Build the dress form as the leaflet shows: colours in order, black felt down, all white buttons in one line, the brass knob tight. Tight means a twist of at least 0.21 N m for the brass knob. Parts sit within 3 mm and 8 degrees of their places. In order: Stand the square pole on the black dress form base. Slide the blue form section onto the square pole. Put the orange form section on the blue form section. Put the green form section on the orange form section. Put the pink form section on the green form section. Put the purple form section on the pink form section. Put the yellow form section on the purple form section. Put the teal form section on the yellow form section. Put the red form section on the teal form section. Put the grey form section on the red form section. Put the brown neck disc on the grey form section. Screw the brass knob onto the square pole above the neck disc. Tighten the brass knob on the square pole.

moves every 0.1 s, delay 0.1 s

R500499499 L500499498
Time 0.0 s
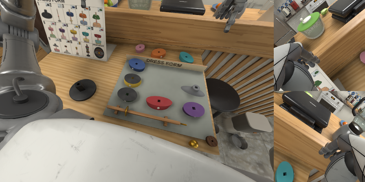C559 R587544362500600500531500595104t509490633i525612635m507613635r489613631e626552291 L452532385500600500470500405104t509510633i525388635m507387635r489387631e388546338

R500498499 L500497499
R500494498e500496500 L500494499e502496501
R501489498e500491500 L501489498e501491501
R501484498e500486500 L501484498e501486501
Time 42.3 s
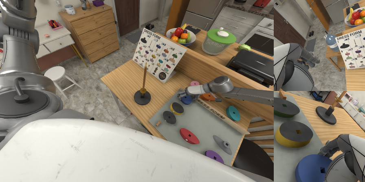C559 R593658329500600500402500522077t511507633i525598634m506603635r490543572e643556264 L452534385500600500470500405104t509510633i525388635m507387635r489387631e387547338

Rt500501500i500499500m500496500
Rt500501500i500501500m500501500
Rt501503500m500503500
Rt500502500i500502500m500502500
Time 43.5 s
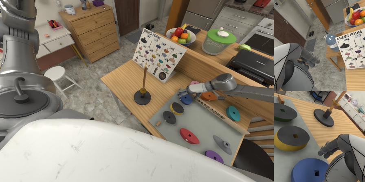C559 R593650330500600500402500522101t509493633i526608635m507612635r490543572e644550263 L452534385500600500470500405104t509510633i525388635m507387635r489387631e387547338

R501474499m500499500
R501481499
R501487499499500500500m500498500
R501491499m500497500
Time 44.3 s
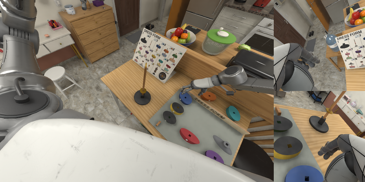C559 R593640330500600499402500522098t509494633i526608636m506608635r490543572e645543261 L452534385500600500470500405104t509510633i525388635m507387635r489387631e387547338

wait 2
R498510499500502500500
R496521499500504500500
R496528499501504500500
R497529499
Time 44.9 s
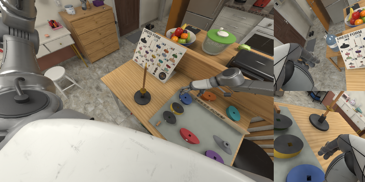C559 R592646330500600499403500525098t509494633i526608636m506608635r490543572e645548262 L452534385500600500470500405104t509510633i525388635m507387635r489387631e387547338

R498525498501501500500
R499519498
R499513499
R499509499500500500500
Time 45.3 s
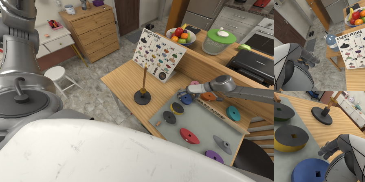C559 R592656329500600500404500527098t509494633i526608636m506608635r490543572e644555263 L452534385500600500470500405104t509510633i525388635m507387635r489387631e387547338

R500506499
hold
hold
hold
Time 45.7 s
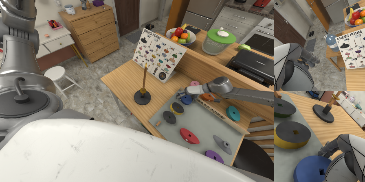C559 R592659329499600500404500527098t509494633i526608636m506608635r490543572e643557263 L452534385500600500470500405104t509510633i525388635m507387635r489387631e387547338

Rt502514501i500495501m500486500
hold
Rt502511500m500489500
Rt502510499i500497500m500488499
Rt503515499m500486499
